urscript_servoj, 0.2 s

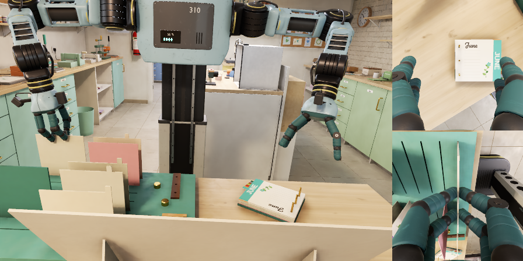R joints 99 89 -124 120 -93 65 30, 342 -339 154, -4 17 -98, -100 0 4, 0, tips 19 -5 130, 19 7 130, -19 6 131, -19 -5 130. L joints 69 92 -93 119 -99 44 -95, 426 347 180, 36 -23 -91, -54 -84 0, 112, tips 18 66 131, 19 -66 131, -19 -66 131, -19 66 131. Torso joints 832. Base. Camera 1062 39 441, -94 2 -33, 0 100 4
servoj([1.7256, 1.5541, -2.1615, 2.1007, -1.6188, 1.1386, 0.5191]) # right
rq_move(255) # right
set_thumb([0.019, -0.005, 0.130]) # right
set_index([0.019, 0.007, 0.130]) # right
set_middle([-0.019, 0.006, 0.131]) # right
set_ring([-0.019, -0.005, 0.130]) # right
servoj([1.2093, 1.6106, -1.6170, 2.0848, -1.7299, 0.7742, -1.6566]) # left
rq_move(0) # left
set_thumb([0.018, 0.066, 0.131]) # left
set_index([0.019, -0.066, 0.131]) # left
set_middle([-0.019, -0.066, 0.131]) # left
set_ring([-0.019, 0.066, 0.131]) # left
set_torso([0.832])
set_base([0.000, 0.000, 0.0000])

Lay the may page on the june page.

servoj([1.7523, 1.5836, -2.1269, 2.1249, -1.5991, 1.2000, 0.5163]) # right
set_thumb([0.019, 0.018, 0.117]) # right
set_index([0.019, -0.025, 0.107]) # right
set_middle([-0.019, -0.027, 0.107]) # right
set_ring([-0.019, 0.025, 0.108]) # right
set_thumb([0.018, 0.066, 0.132]) # left
